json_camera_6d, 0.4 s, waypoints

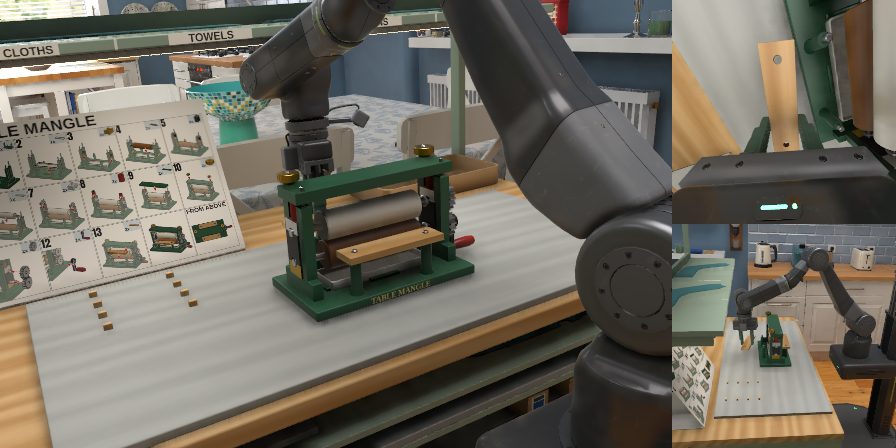R -32 -19 1029, 10 97 24, 26 21 -94, 39. Base. Camera 1184, -7 -94 -32
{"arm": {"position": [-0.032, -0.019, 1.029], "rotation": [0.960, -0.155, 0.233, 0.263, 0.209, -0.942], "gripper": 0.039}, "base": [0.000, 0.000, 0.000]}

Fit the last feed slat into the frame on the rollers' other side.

{"arm": {"position": [-0.019, -0.025, 0.998], "rotation": [0.883, -0.206, 0.422, 0.444, 0.075, -0.893], "gripper": 0.033}, "base": [0.000, -0.001, 0.000]}
